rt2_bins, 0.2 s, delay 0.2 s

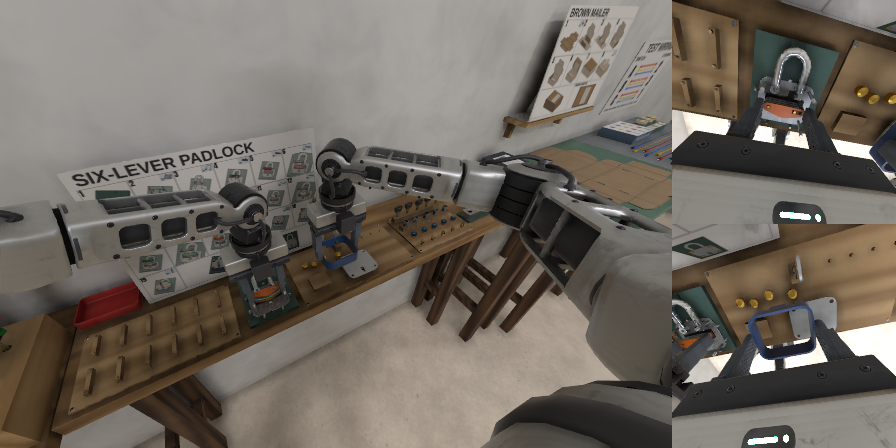R 481 -208 84, 0 0 -100, 6 -100 0, 80. L 471 -38 46, -1 0 -100, 6 -100 0, 55. Base. Camera 117 -36 487, 70 -32 -64, -42 -91 0

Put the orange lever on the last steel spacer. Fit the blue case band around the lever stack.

0 128 128 128 128 128 128 85 128 128 128 127 127 128 94 128 128 128
